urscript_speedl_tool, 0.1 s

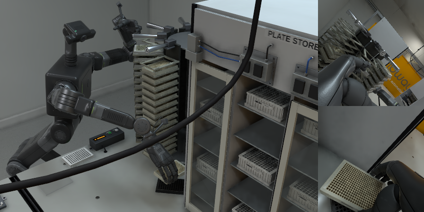R 32 972 1211, 10 99 10, 65 1 -76, 77, tips 15 2 125, 21 93 125, 4 94 125, -13 94 121, -27 91 109. L -167 567 1859, -24 -2 -97, -97 9 24, 96, tips 15 12 123, 21 -106 124, 4 -106 125, -13 -107 122, -28 -104 102. Camera 1069, 0 48 88, 100 0 0

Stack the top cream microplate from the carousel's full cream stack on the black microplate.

speedl(in_tool([0.008, -0.006, 0.006, 0.00, 0.00, 0.00]), a=5) # right
rq_move(92) # right
set_thumb([0.000, 0.000, 0.000]) # right
set_index([0.000, 0.000, 0.000]) # right
set_middle([0.000, 0.000, 0.000]) # right
set_ring([0.000, 0.000, 0.000]) # right
set_little([0.000, 0.000, 0.000]) # right
speedl(in_tool([0.000, 0.000, 0.000, 0.00, 0.00, 0.00]), a=5) # left
rq_move(0) # left
set_thumb([0.000, 0.000, 0.000]) # left
set_index([0.000, 0.000, 0.000]) # left
set_middle([0.000, 0.000, 0.000]) # left
set_ring([0.000, 0.000, 0.000]) # left
set_little([0.000, 0.000, 0.000]) # left
